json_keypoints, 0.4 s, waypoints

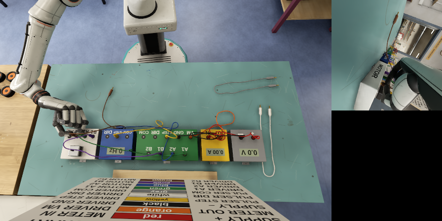R 777 -310 75, 95 17 -28, -17 99 1, 0, tips 24 54 154, 26 78 157, 10 64 89, -14 61 80, -31 59 72. Base. Camera 933 100 774, -32 -2 -95, 7 100 -5
{"arm": {"points": [663.5, -329.5, 108.6, 778.8, -319.5, 75.2, 775.4, -299.8, 75.5], "thumb": [23.8, 54.3, 154.4], "index": [26.0, 78.0, 157.2], "middle": [9.5, 63.5, 88.9], "ring": [-14.1, 60.8, 79.5], "little": [-31.1, 59.2, 72.2]}, "base": [0.0, 0.0, 0.000]}

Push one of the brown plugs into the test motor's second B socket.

{"arm": {"points": [663.4, -329.5, 99.7, 778.6, -319.5, 66.1, 775.2, -299.8, 66.4], "thumb": [27.8, 75.3, 142.3], "index": [30.9, 58.0, 145.1], "middle": [9.5, 63.5, 88.7], "ring": [-14.2, 61.1, 79.1], "little": [-30.6, 58.6, 73.0]}, "base": [0.0, 0.1, 0.000]}
